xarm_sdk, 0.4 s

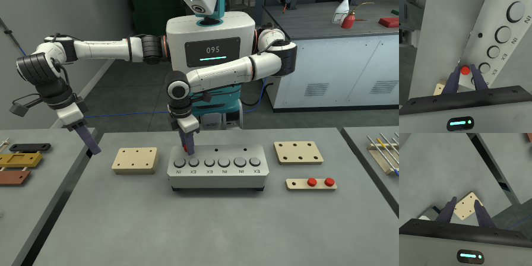R 420 -432 228, 0 0 -100, -82 -57 0, 55. L 399 -131 138, 0 0 -100, 91 42 0, 35. Base. Camera 858 -93 664, -71 1 -71, 9 99 -7
right.set_servo_cartesian([419.9, -431.9, 227.8, 180.0, 0.0, -54.9])
right.set_gripper_position(369)
left.set_servo_cartesian([399.4, -130.9, 138.5, -179.9, -0.1, 114.6])
left.set_gripper_position(234)
base.move(0.0, 0.0, 0.0)

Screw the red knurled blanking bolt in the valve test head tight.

left.set_servo_cartesian([399.2, -131.0, 138.5, -179.8, -0.2, 166.1])
